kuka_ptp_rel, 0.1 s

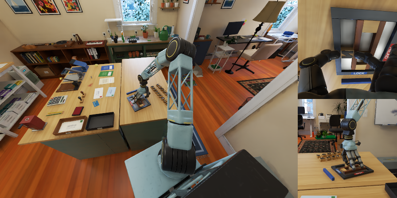R joints 35 49 32 102 -33 40 -79, 719 -120 28, 0 6 -100, -5 100 6, 38, tips 0 -32 158, 30 125 157, 0 30 160, -30 123 159. Torso joints 556. Camera 11 167 846, 60 -31 -74, -45 -89 0

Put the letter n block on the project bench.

GRIP(38.7)
